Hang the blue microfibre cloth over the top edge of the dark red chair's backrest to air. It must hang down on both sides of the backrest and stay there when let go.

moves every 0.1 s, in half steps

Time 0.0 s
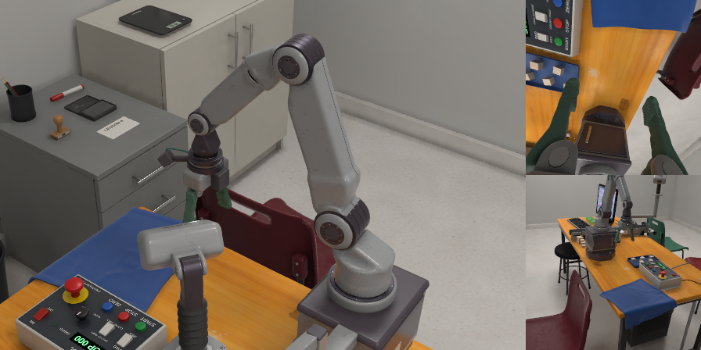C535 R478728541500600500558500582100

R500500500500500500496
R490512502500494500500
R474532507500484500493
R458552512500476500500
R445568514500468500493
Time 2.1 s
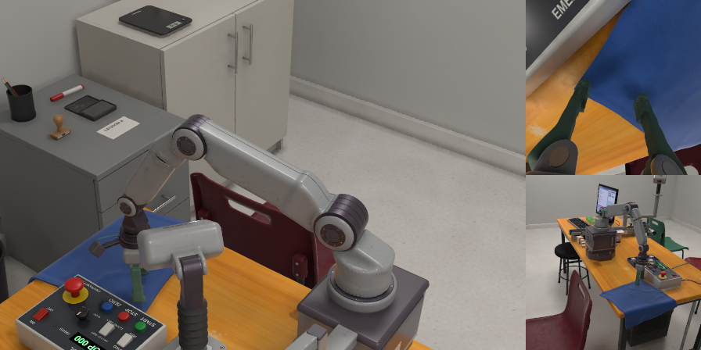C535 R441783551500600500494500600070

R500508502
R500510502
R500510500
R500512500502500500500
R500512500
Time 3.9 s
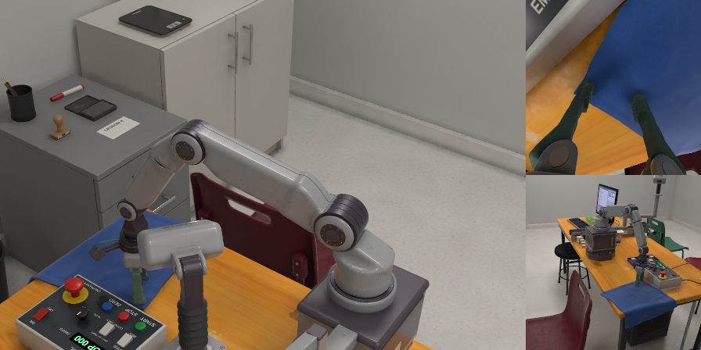C535 R440786552500600500494500600060

R502506504500500500490
R502508504500500498490
R502508504500500498490
R502508502500500500490
R504508502500500500490
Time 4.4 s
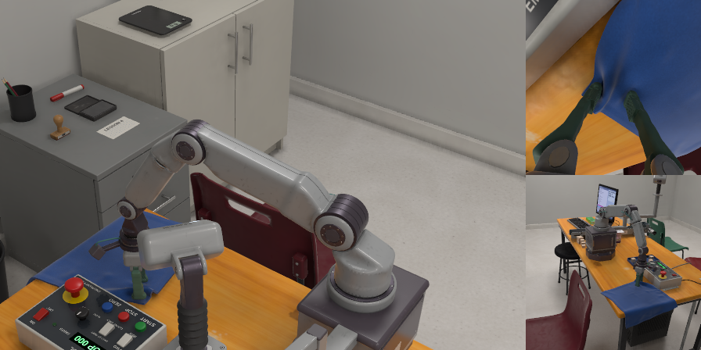C535 R440786553500600500494500600033

R504506502500502500490
R504506502500502500490
R502506502500500500490
R502506502500500498490
R502504500500500498493
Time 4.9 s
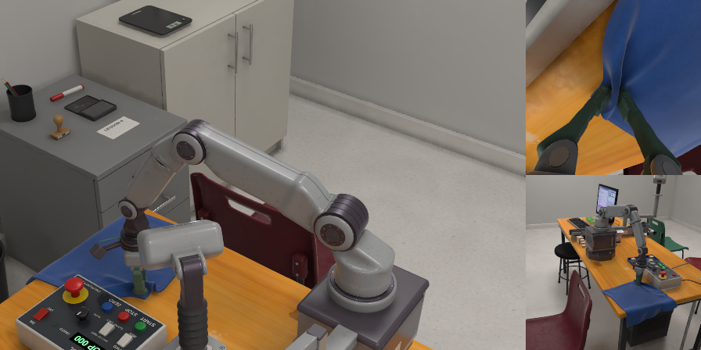C535 R441786553500600500494500600011

R502504498500500500494
hold
hold
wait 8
R492500508500508502500
R485496519500518504500
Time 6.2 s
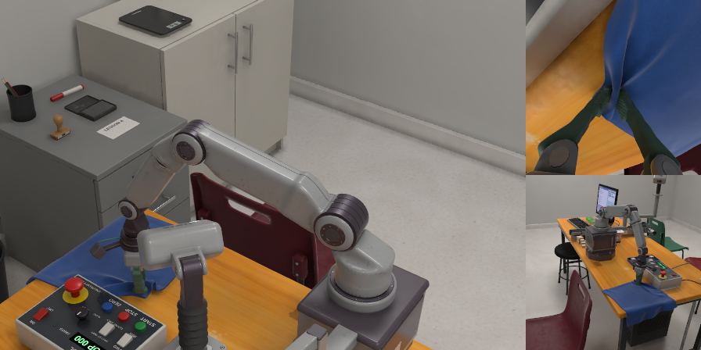C535 R440786553500600500495500600006

R475492529500526506500
R471488535500532506490
R471488537502534508500
R471490537502534508500
R469494537502534508500
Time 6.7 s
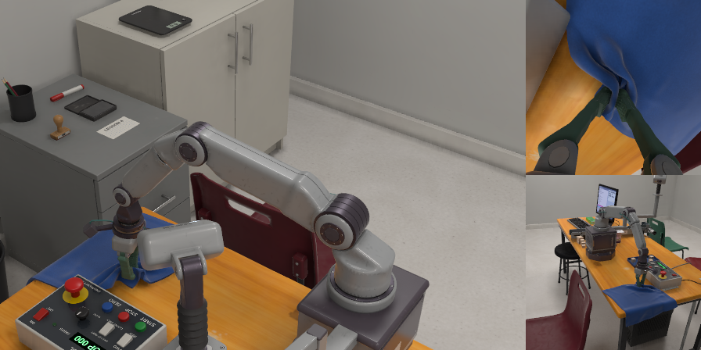C535 R434784562494600502522499598005

R469496537502534510500
R471498537502534510500
R473498535500534508500
R475498531500530506500
R481500523502522506500
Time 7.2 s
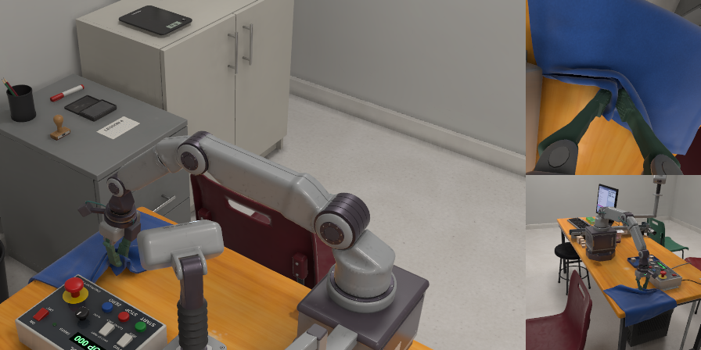C535 R425783572488599506553501585005

R490500512502512504500
hold
hold
hold
hold
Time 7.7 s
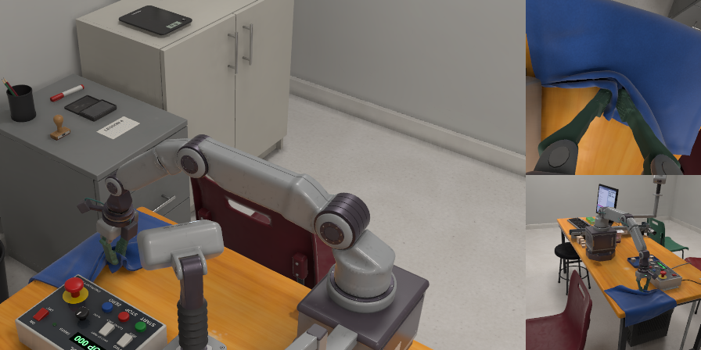C535 R424783573487599507557502582005

hold
R502498506
R502498510
R505498514
R507498516502502502500
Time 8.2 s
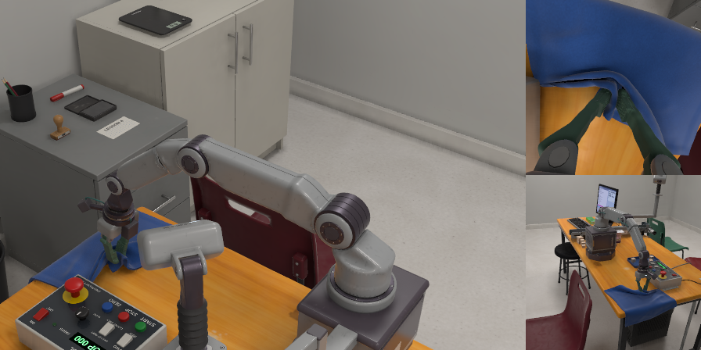C535 R424783574487599507557502582005

R505498518
R505496520504502502500
R507496520
R507496522
R507494526
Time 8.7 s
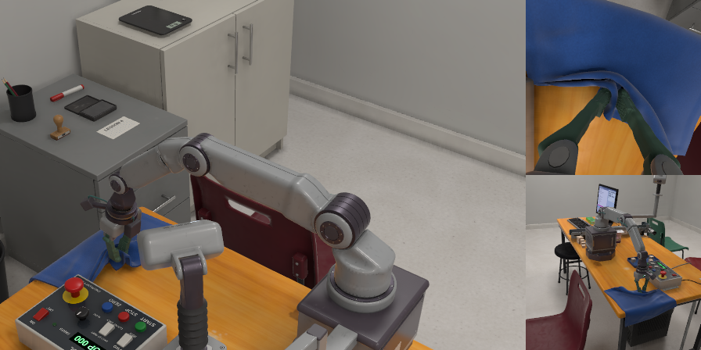C535 R425783576486599508557502582005

R509494526504502502500
R509494528
R507494528504504502500
R509494530504504502500
R509492532
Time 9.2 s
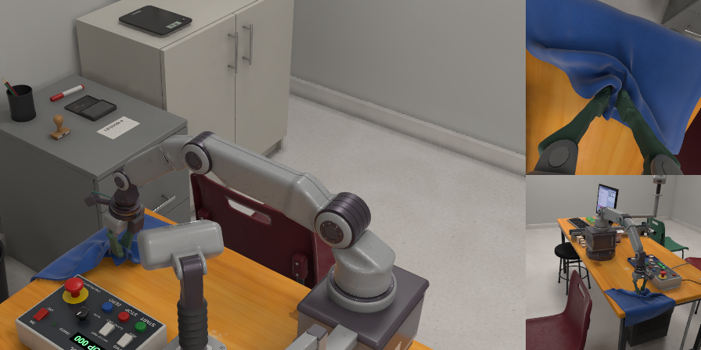C535 R427783581485598510558501582004

R504498512502500502500
R502500510
R504500510
R504500510502502500500
R502500510
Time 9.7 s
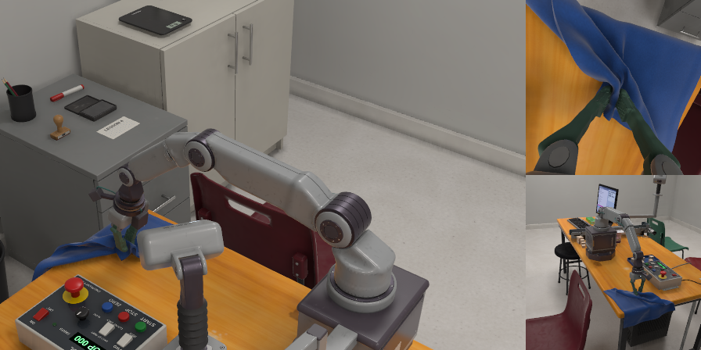C535 R428782584484598511558500581004

R502500510502500502500
R504500510
R504498512
R504498512
R504498510
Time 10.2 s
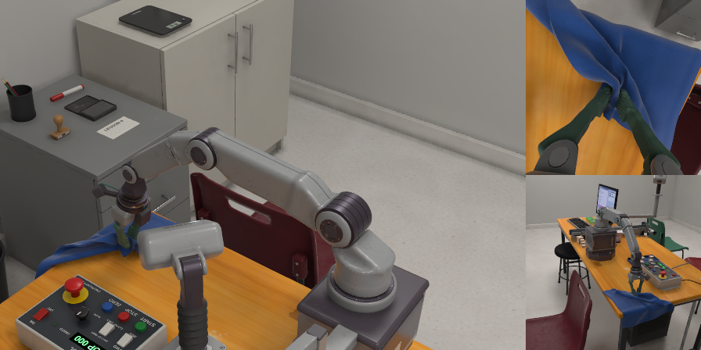C535 R429782587483598512558500582004

R504498510502500502500
R504498510
R504498510
R502498512
R504500510502500502500
